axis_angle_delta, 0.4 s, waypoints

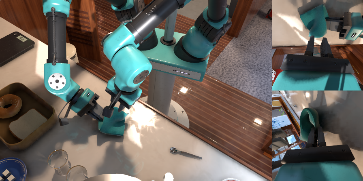R 633 -90 35, 5 82 -58, 12 -58 -81, 6. L 623 -20 125, -1 -26 -97, -28 -93 25, 22. Camera 1033 180 714, -62 -21 -76, -34 94 1

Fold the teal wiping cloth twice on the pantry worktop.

right position: 0.0 0.0 0.1; gripper: 1.7
left position: 0.0 -0.1 -0.1; rotation: -0.66 -0.45 0.60 0.6
